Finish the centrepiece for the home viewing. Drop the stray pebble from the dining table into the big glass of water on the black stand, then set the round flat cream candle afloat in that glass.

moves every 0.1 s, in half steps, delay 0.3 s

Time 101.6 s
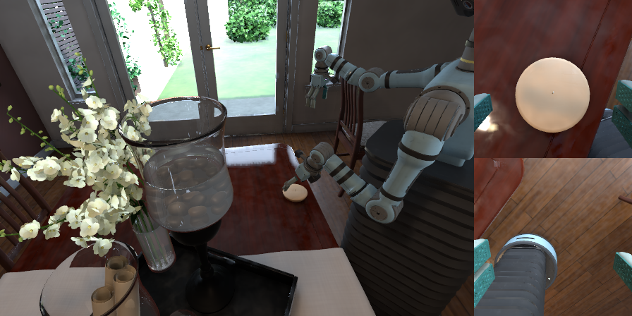C534 R591632555500600500570500572120e632593516 L550675456479589540588500547119e601648394

L495532509
L494542511
L495542509
L497536505
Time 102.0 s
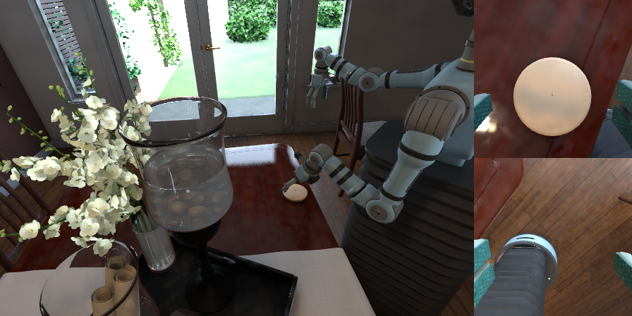C534 R591632556500600500570500572120e632593516 L550678456479589540588500547119e601648394

L498528504
L499520502
L500510500
hold
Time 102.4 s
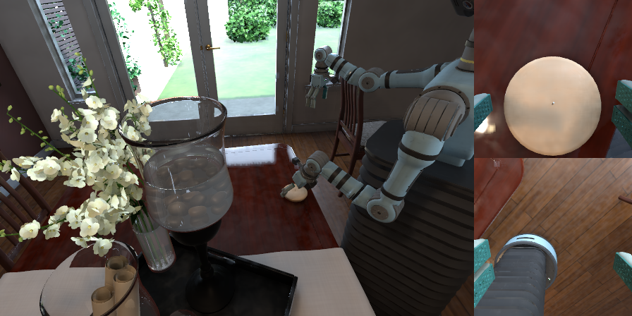C534 R591632556500600500570500572120e632594516 L548686458479589540588500547119e602648394

L500500500
L500500500500502500474
hold
hold
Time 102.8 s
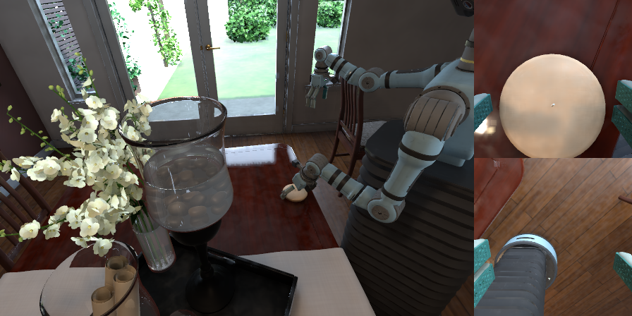C534 R591632556500600500570500572120e632594516 L548688458479589540588500547119e603648394

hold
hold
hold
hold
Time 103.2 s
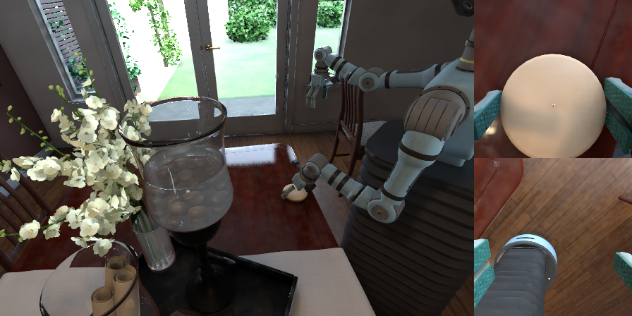C534 R591632556500600500570500572120e632593516 L548688458479589540589500546101e603648394

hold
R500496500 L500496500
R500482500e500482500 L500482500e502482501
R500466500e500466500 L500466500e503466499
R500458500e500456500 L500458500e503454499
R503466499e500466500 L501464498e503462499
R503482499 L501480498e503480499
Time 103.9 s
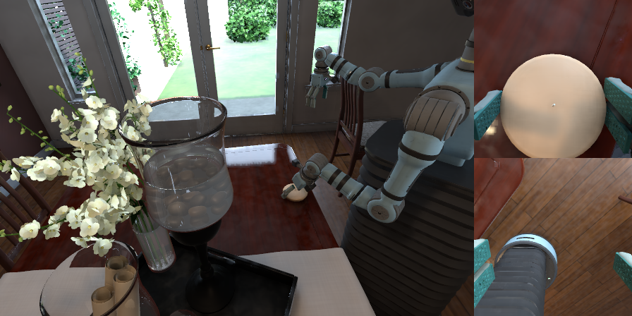C534 R591631556500600500570500572120e632592516 L548687458479589540589500546101e603647394

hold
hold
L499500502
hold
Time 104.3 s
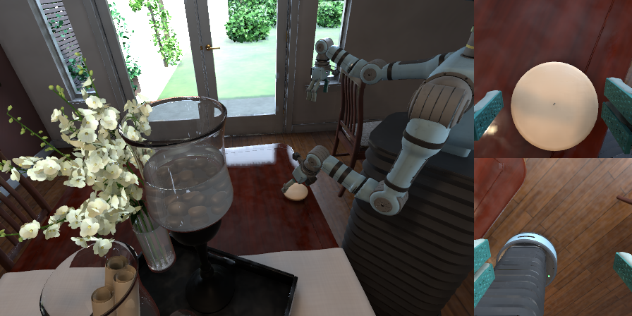C534 R591624556500600500570500572120e632585516 L548680458479589540589500546102e603639394

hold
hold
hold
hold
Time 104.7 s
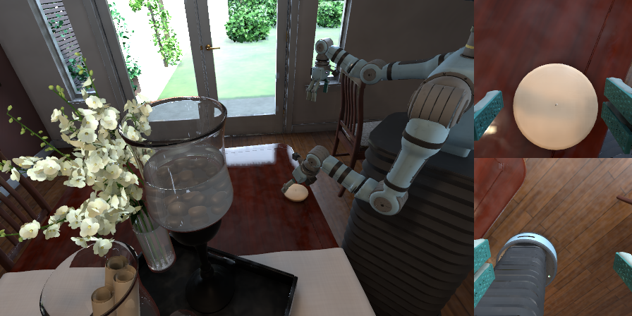C534 R591624556500600500570500572120e632585516 L548680459479589540589500546102e603640394

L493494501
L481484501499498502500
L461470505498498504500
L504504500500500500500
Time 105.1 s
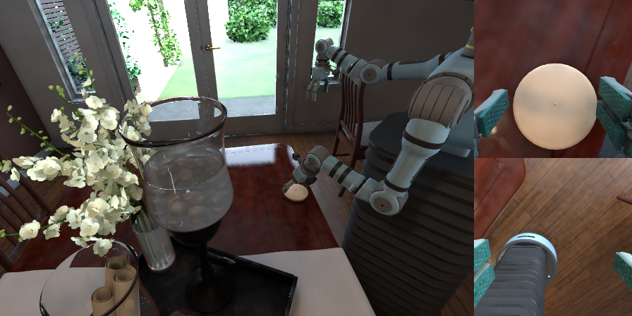C534 R591624556500600500570500572120e632585516 L548680459479589540589500546093e603640394

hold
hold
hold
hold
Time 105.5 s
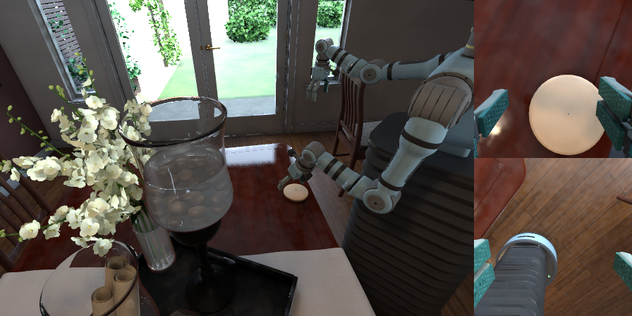C534 R591624556500600500570500572120e632585516 L545678459479589540588501547093e599639395

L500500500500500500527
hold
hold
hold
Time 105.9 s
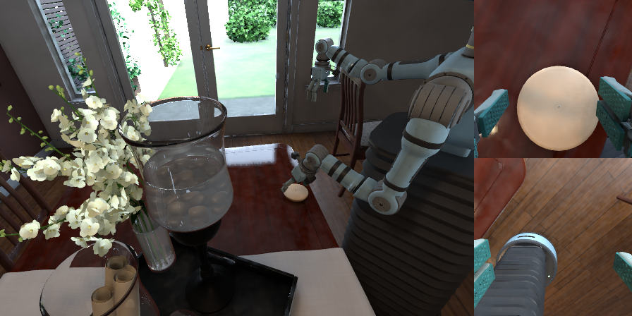C534 R591624556500600500570500572120e632585516 L547679459479589540588500547093e602639394

hold
hold
hold
L505508498501502498500
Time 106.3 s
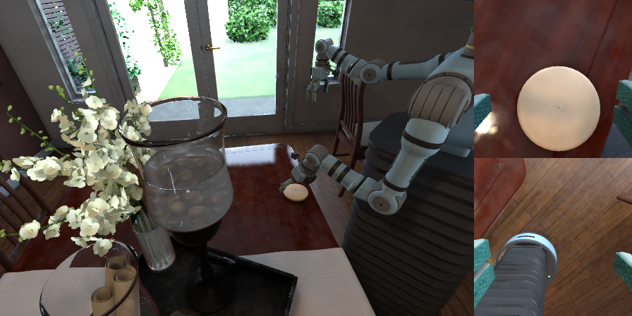C534 R591624556500600500570500572120e632585516 L547679459479589540588500547120e602639394

L511518497
L513528496
L511534497
L505532498
L501524498
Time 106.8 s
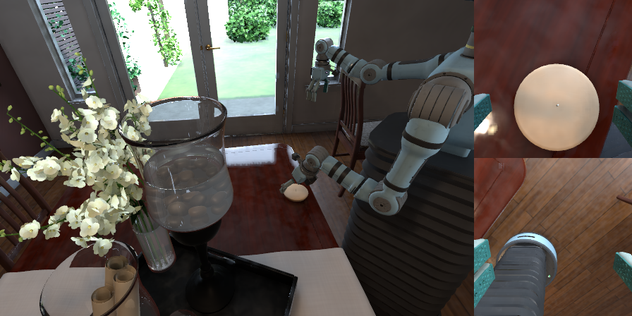C534 R591624556500600500570500572120e632585516 L548681458480589540589499546120e602640394

L500512500
L500504500
hold
L501500498500500500470
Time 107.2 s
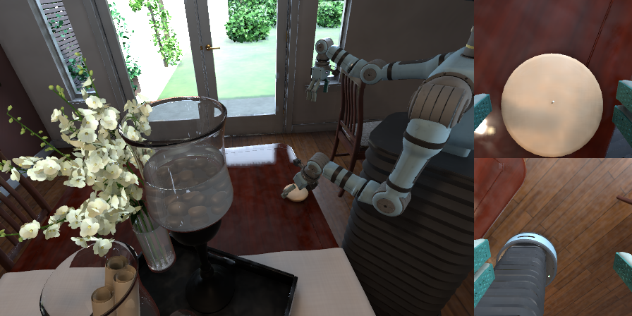C534 R591624556500600500570500572120e632585516 L550688458480589540589499546120e604640393

hold
hold
hold
hold
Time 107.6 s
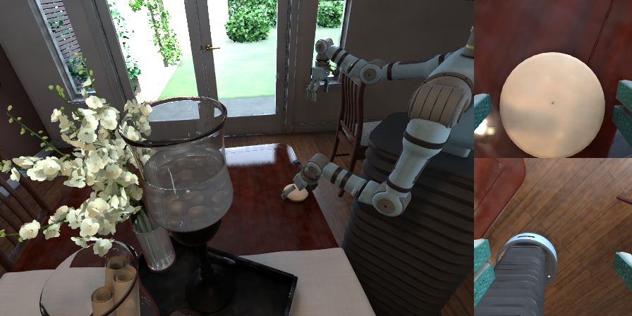C534 R591624556500600500570500572120e632585516 L550688458480589540589499546117e604640393

hold
L497490501
L493478501
L482460500500502500500
L468444497
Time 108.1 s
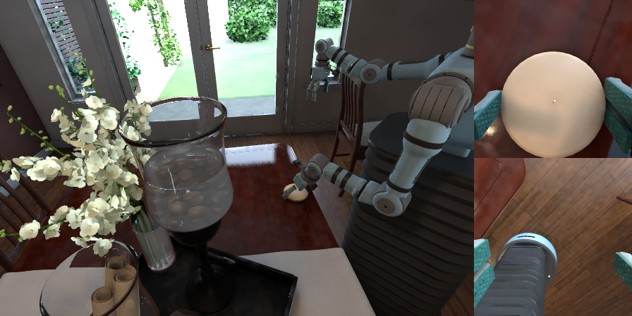C534 R591624556500600500570500572120e632585516 L550688458480589540589500546101e604640393

L448428495498502499500
L430424495496502500500
L421420492
L417418490496500500500
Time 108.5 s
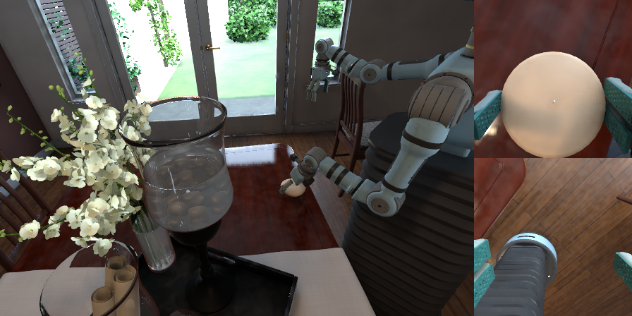C534 R591624556500600500570500572120e632585516 L545679457480589540589500545101e600639393

L420418490496500500500
L422416489495500502500
L423414487496498503500
L426416486497494501500
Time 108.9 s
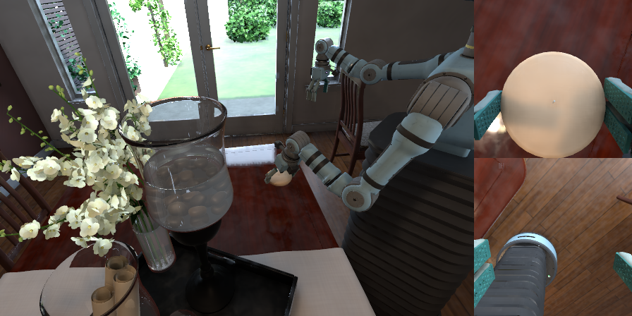C534 R591624556500600500570500572120e632585516 L529663456481591538590500544101e581634393

L427414484499492502500
L430412484499492502500
L432410483501492503500
L434410484501490503500
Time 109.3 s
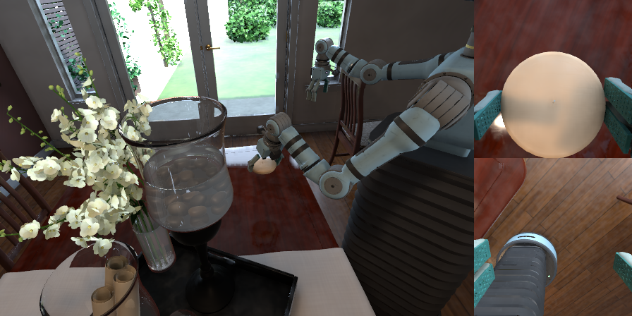C534 R591624556500600500570500572120e632585516 L513645453481592535589501546101e563624396

L434408484503486504500
L437410483503484504500
L440408480503482506500
L441406478503482506500
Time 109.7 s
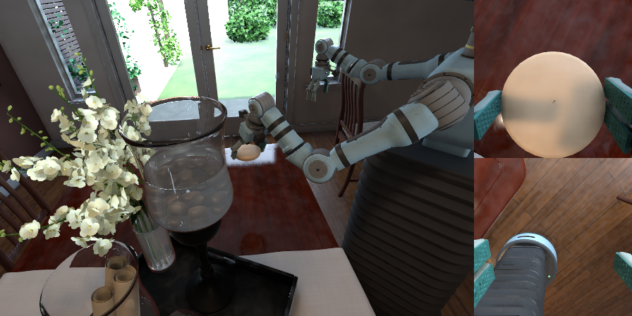C534 R591624556500600500570500572120e632585516 L498627450479591534586501551101e550610398

L444402478504480505500
L448402475504478505500
L454400471503476506500
L458400469502476505500
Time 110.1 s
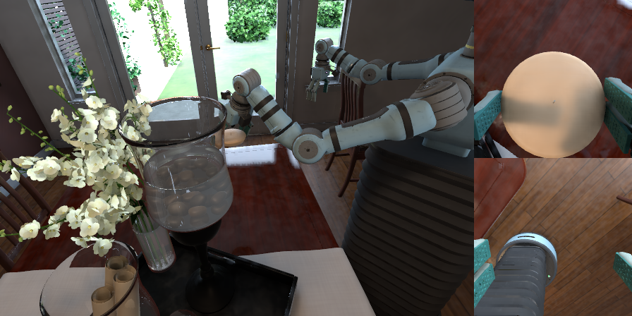C534 R591624556500600500570500572120e632585516 L486607445473590534579500561101e542596402

L464398465499476506500
L468398461499476506500
L476396456499474506500
L483400450499474506500
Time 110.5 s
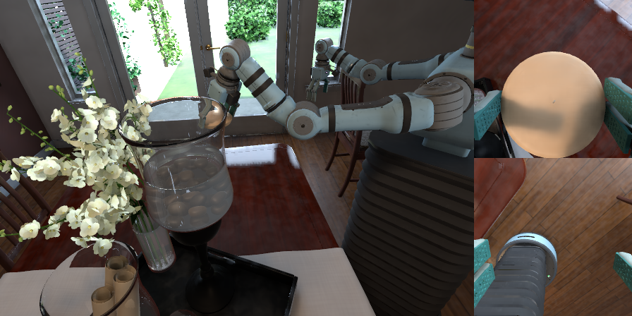C534 R591624556500600500570500572120e632585516 L476587439467589531568499573101e538578405

L489400443496474507500
L493404435495474506500
L499410429495474504500
L505414421497474505500
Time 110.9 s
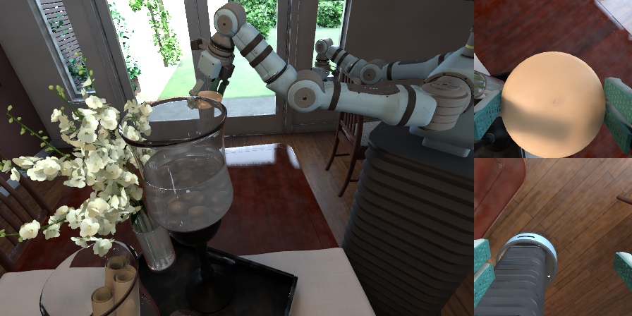C534 R591624556500600500570500572120e632585516 L471566429460588525554501584101e537559406

L508422416499474506500
L507430409499474506500
L508442403498472504500
L509450396500472504500
